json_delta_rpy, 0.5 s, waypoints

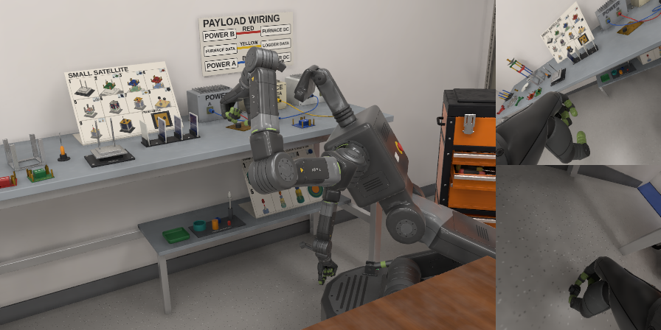R 330 -358 52, 10 23 -97, -23 -94 -24, 10, tips 16 29 124, 15 63 125, 7 45 62, -10 43 56, -22 41 51. L 450 307 965, 0 0 -100, -92 40 0, 18, tips 17 -24 107, 17 -70 108, 6 -43 74, -10 -40 66, -22 -39 60. Base. Camera -43 1635 1341, 32 -89 -33, -95 -32 -4

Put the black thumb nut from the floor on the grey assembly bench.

{"right": {"position": {"x": -0.1, "y": 0.6, "z": 2.4}, "rotation": {"roll": -0.4, "pitch": 0.0, "yaw": 0.0}, "grip": 0.00, "thumb": {"thumb_x": 1.4, "thumb_y": 12.7, "thumb_z": -3.0}, "index": {"index_x": 1.4, "index_y": -11.6, "index_z": -3.3}, "middle": {"middle_x": 0.0, "middle_y": 0.0, "middle_z": -0.1}, "ring": {"ring_x": -0.3, "ring_y": 0.4, "ring_z": -0.2}, "little": {"little_x": 0.6, "little_y": -0.3, "little_z": 0.5}}, "left": {"position": {"x": 0.3, "y": 7.0, "z": -2.5}, "rotation": {"roll": -0.4, "pitch": 0.1, "yaw": 0.0}, "thumb": {"thumb_x": 0.1, "thumb_y": 0.6, "thumb_z": -0.2}, "middle": {"middle_x": 0.5, "middle_y": -0.2, "middle_z": 0.3}, "ring": {"ring_x": 0.0, "ring_y": 0.0, "ring_z": 0.1}, "little": {"little_x": 0.1, "little_y": 0.0, "little_z": 0.0}}, "base": {"forward": 5.4, "left": 100.7, "turn_left": -7.9}}
